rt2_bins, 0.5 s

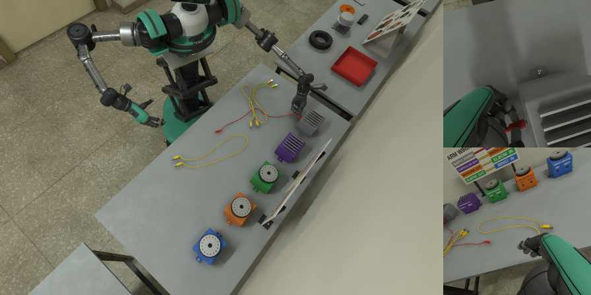R 326 -353 191, -14 81 -57, 96 -4 -29, 96, tips 15 -12 123, 21 106 124, 4 106 125, -13 107 122, -28 104 102. L 662 332 37, 62 -60 -51, 23 -49 84, 1, tips 14 -35 106, 18 -57 108, 7 -45 63, -10 -43 56, -22 -41 51. Base. Camera 997 -540 1207, -31 30 -90, 55 83 9

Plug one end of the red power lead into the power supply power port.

0 128 128 128 128 128 128 0 128 128 128 128 128 128 128 128 128 128 128 128 128 128 128 129 128 128 128 128 128 255 129 128 128 128 128 128 128 128 128 128 128 128 128 128 128 128 128 128
